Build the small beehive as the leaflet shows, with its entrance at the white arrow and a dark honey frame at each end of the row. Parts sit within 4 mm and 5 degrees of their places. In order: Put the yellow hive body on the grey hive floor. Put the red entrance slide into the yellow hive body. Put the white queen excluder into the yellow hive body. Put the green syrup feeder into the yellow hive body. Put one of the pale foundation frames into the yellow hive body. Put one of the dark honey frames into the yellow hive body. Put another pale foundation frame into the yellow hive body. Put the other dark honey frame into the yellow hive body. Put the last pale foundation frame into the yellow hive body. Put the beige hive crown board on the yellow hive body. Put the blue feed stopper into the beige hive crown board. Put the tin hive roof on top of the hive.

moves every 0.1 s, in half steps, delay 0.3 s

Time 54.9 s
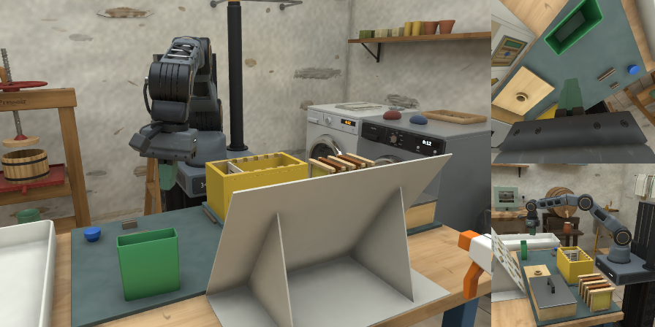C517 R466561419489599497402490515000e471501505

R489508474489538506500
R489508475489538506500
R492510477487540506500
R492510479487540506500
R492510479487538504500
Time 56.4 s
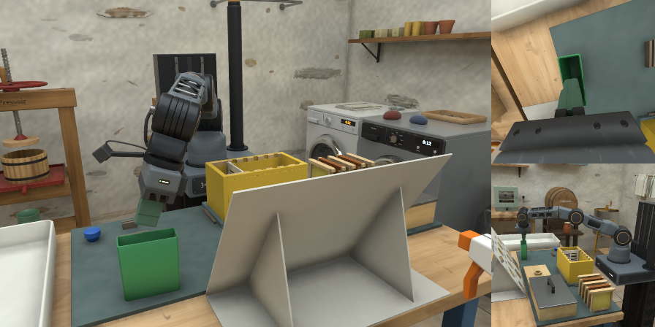C517 R459573402467594489467500594000e473524492

hold
hold
R500512500
R500522500
R500526500
R500524500498500500522
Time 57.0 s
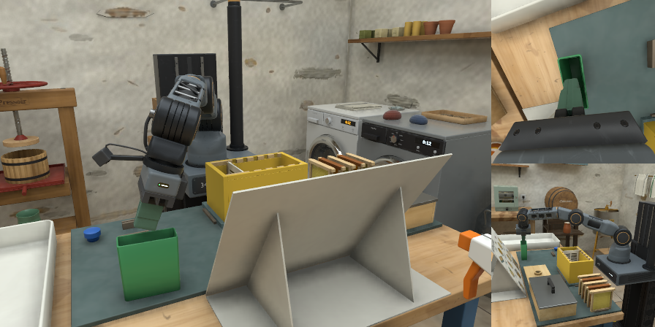C517 R459574402467594488467500594000e473525492

R500518500
R500508500
R500504500
hold
R500500500
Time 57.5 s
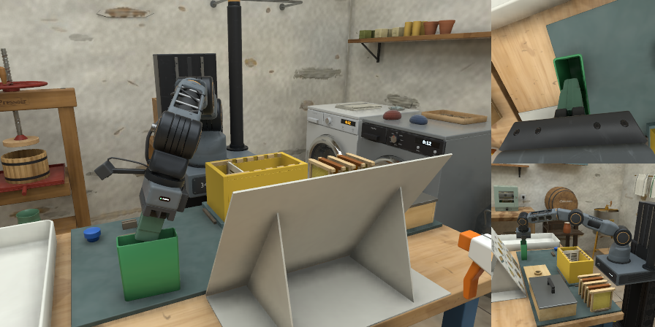C517 R459580402467593488467501594000e473525492

hold
hold
hold
R500488500
R500470502
R501438504500496500500
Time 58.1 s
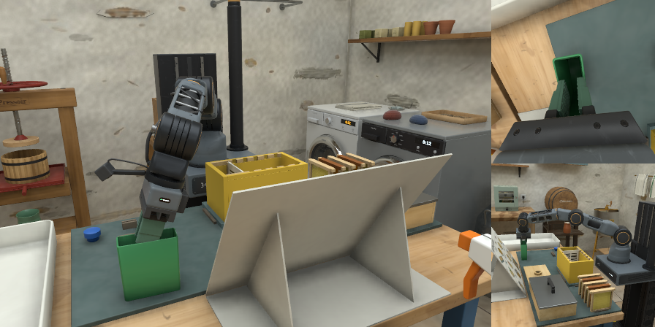C517 R459580402467593488467501594017e473525492

R502412510502494502500
R508398521500488500500
R512398532500482500500
R516404546500474500500
R522418555500468500500
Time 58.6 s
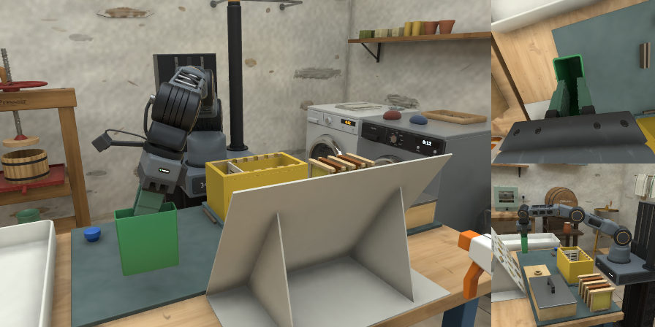C517 R459565403467593487463500593017e473521494

R524434563500464500500
R524450567502462500500
R524466567502464500500
R526474566500464500500
R526480566500462500500
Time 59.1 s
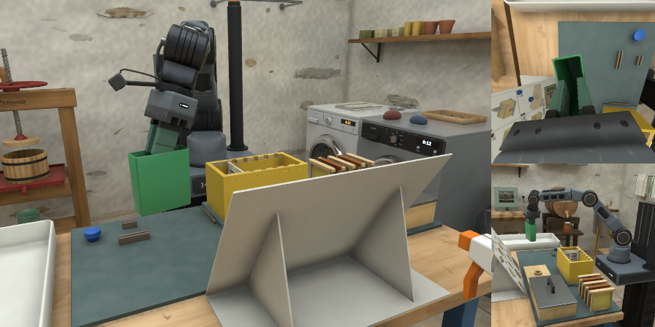C517 R465542418472593477438500578017e474494511

R526486566502462500500
R526492566502462500500
R524494567500462500500
R524496567500464500500
R526500566502464500500
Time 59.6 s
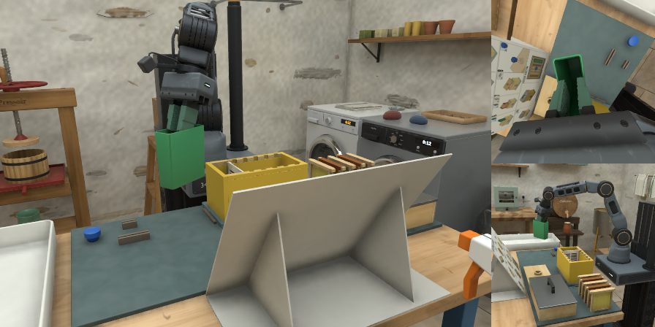C517 R472537436482593469414500551017e473479533

R526500564502462500500
R526500566500462500500
R524500567500462500500
R527502568502462500500
R526504566502464500500
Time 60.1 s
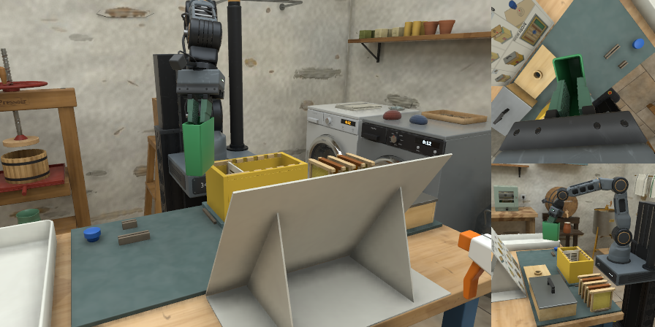C517 R480537455494593464401500516017e472473553

R526504566500462500500
R525506569500462500500
R524510567502464500500
R523522557502468500500
R516528542502476500500
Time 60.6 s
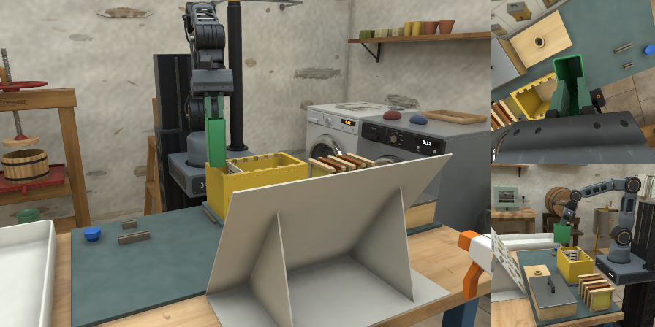C517 R487538474507593464402500480017e470471571

R508522521500488500500
R503512508500496500500
hold
hold
hold
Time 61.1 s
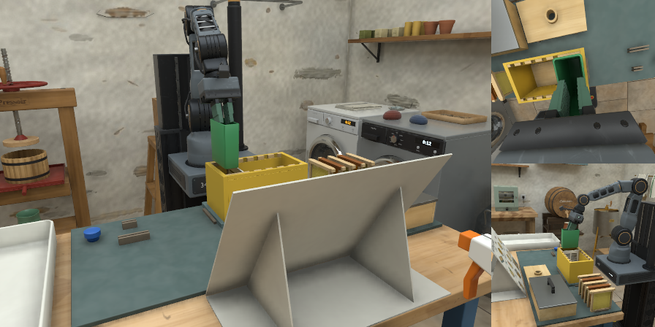C517 R491543485515593467409500459017e467473581

R500506498502500500500
R499516496
R499528496
R500536500
R500550500
R500564500
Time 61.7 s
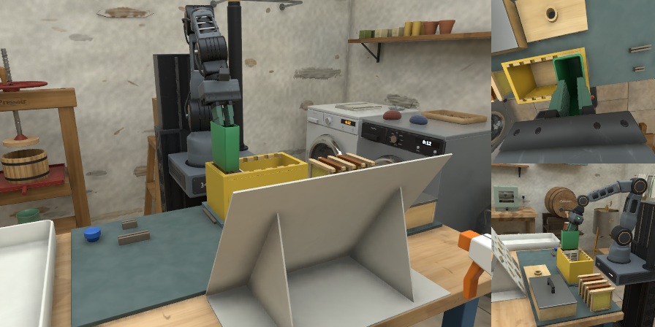C517 R492545485515594468409500458017e468473580

R500570500
R500570502
R500564502
R500558500
R500542500
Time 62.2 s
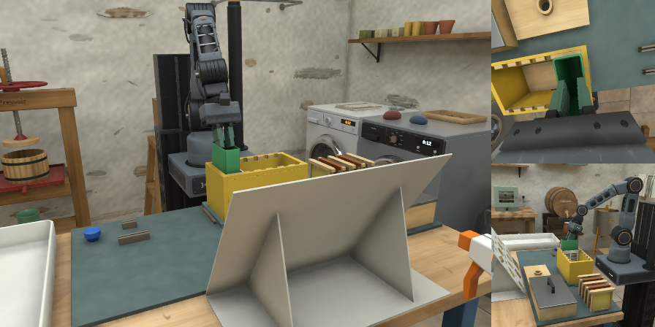C517 R492561485515594468409500459017e469472573

R500528500
R500516500
R500508500
hold
hold
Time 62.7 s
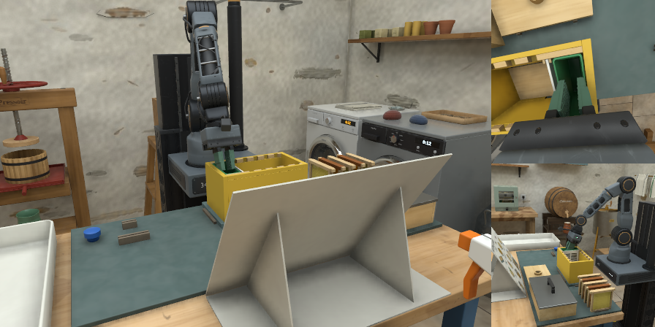C517 R492575485515594468409500459017e471471563

R500502502502500500492
hold
hold
R500502500
hold
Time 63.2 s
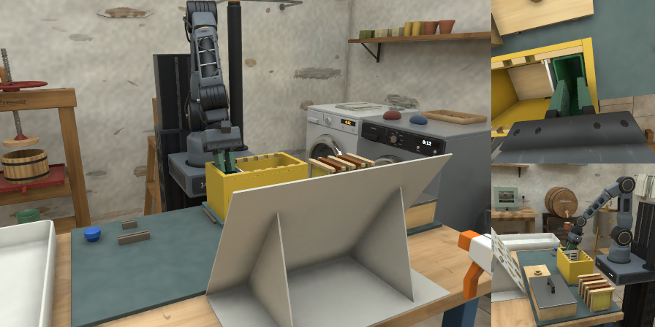C517 R492575485515593468409501459017e471471562

hold
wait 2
R500478500
R505456503500502500519
R527446515
R556448526500500502500
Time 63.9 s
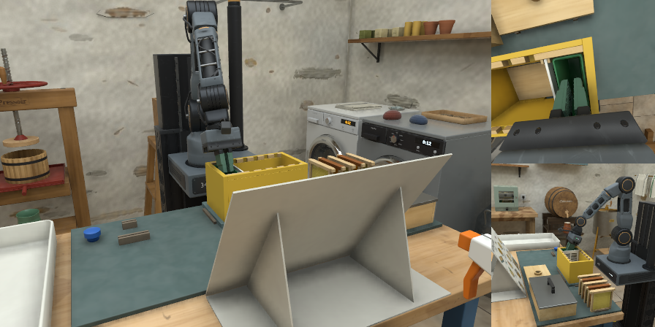C517 R492576485515594468409501458007e471471562

R575462533
R586476539
R593488542502498500500
R593494544
R593498542502500500500
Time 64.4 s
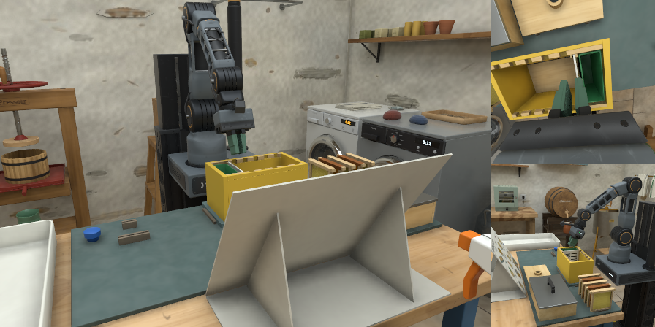C517 R502563490514594468409500459014e468472572

R591500542502500500500
R595504544
R595506544504500499500
R593510542
R591516540
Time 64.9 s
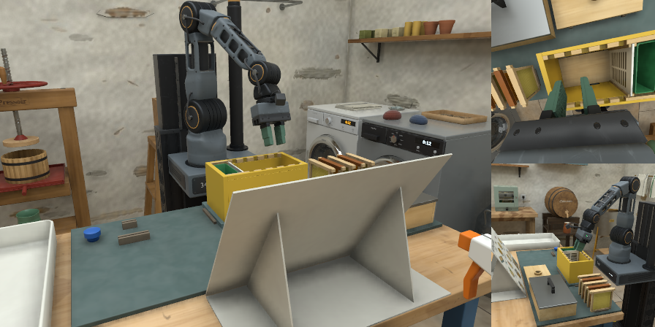C517 R527561501513594469409499459026e469471568

R591526542502498500500
R584536540
R560550528
R535556516
R516540507
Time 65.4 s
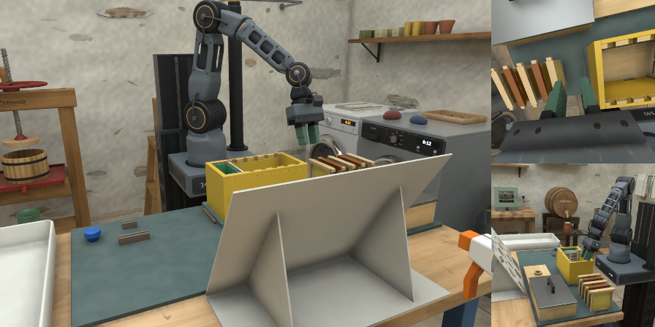C517 R553564513513595470409499459026e482473560

R505518503
hold
hold
hold
R500516498
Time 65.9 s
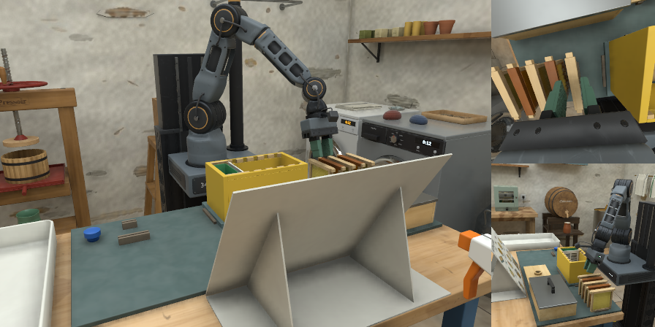C517 R562575517513595471409500459026e494476557

R500532498
R500536498502500502500
R500530498
R500516498
hold
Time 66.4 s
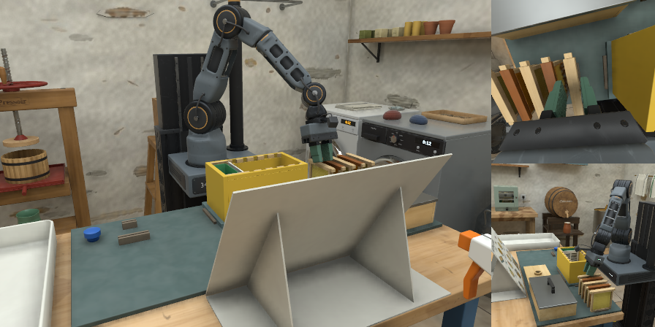C517 R562579517513595471409500458026e496476556

hold
R500500500500500500473
hold
hold
hold
hold
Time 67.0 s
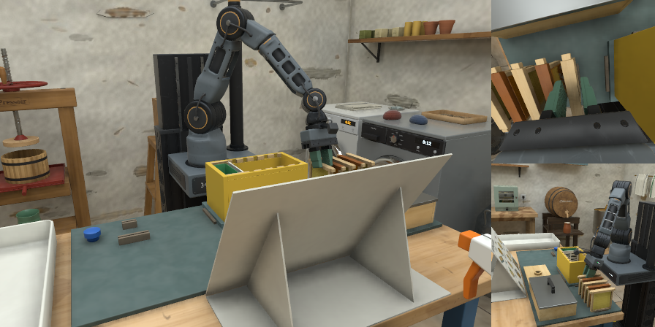C517 R562583516513595472409500458026e498478554

hold
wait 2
R498476500
R498450500
R498424500
R495410497
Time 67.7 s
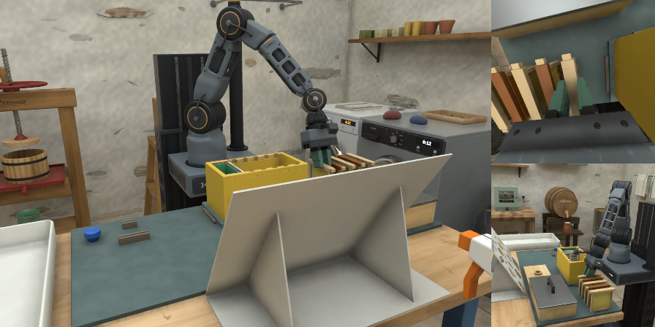C517 R562583516513595472409500458017e499478554

R487402494
R478404490
R467412484500502500500
R455418478
R440428470
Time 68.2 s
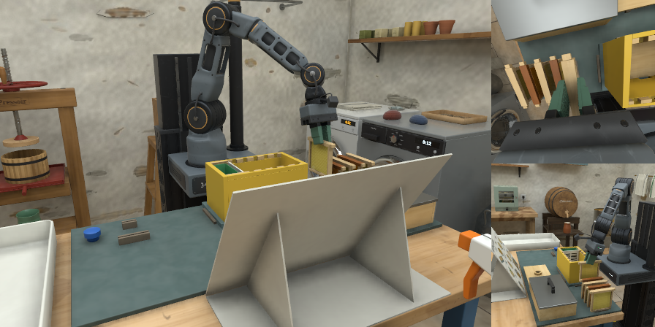C517 R561562516513595472409500458017e486473560

R429446466
R418466460
R413484457
R411494455
R409502456
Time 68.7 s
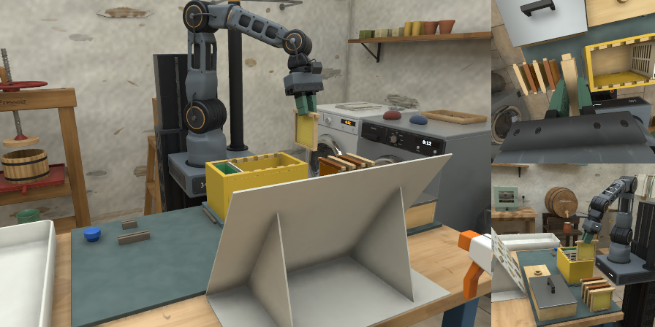C517 R546541509513595472409501459017e470471566

R411508457
R413514457
R431524466
R451534476498500500500
R473528487
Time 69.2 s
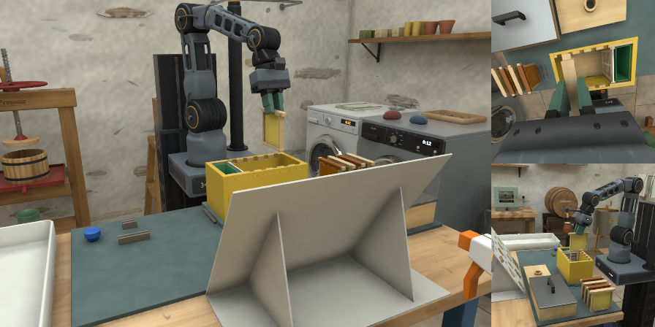C517 R522539498513595472409501459017e463472575

R491514496
R500506500
hold
hold
hold
